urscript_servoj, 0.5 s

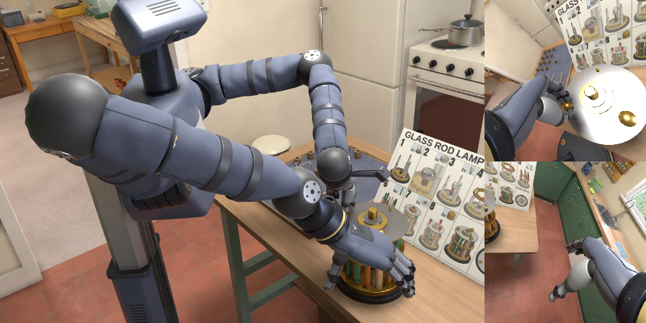R joints 7 136 -21 133 88 -22 48, 414 -373 340, 0 0 -100, 100 0 0, 96, tips 15 -12 123, 21 106 124, 4 106 125, -13 107 122, -28 104 102. L joints 98 -1 -112 94 -92 104 -14, 449 6 203, 0 0 -100, -30 -95 0, 13, tips 15 -32 124, 24 -59 125, 6 -60 125, -10 -42 56, -22 -42 51. Torso joints 777. Base. Camera 287 -917 892, -8 87 -49, 99 3 -11
servoj([0.1143, 2.3675, -0.3704, 2.3141, 1.5378, -0.3878, 0.8400]) # right
rq_move(0) # right
set_thumb([0.015, -0.012, 0.123]) # right
set_index([0.021, 0.106, 0.124]) # right
set_middle([0.004, 0.106, 0.125]) # right
set_ring([-0.013, 0.107, 0.122]) # right
set_little([-0.028, 0.104, 0.102]) # right
servoj([1.7032, -0.0211, -1.9498, 1.6461, -1.6136, 1.8139, -0.2412]) # left
rq_move(221) # left
set_thumb([0.015, -0.032, 0.124]) # left
set_index([0.024, -0.059, 0.125]) # left
set_middle([0.006, -0.060, 0.125]) # left
set_ring([-0.010, -0.042, 0.056]) # left
set_little([-0.022, -0.042, 0.051]) # left
set_torso([0.777])
set_base([0.000, 0.000, 0.0000])

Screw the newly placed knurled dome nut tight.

servoj([0.1148, 2.3684, -0.3703, 2.3159, 1.5348, -0.3877, 0.8438]) # right
servoj([1.7064, -0.0143, -1.9473, 1.6561, -1.6177, 1.8111, -0.2456]) # left
rq_move(254) # left
set_thumb([0.017, -0.057, 0.114]) # left
set_index([0.022, -0.048, 0.121]) # left
set_middle([0.006, -0.049, 0.120]) # left
set_ring([-0.011, -0.042, 0.056]) # left
set_little([-0.021, -0.042, 0.051]) # left
set_base([0.000, 0.000, -0.0001])
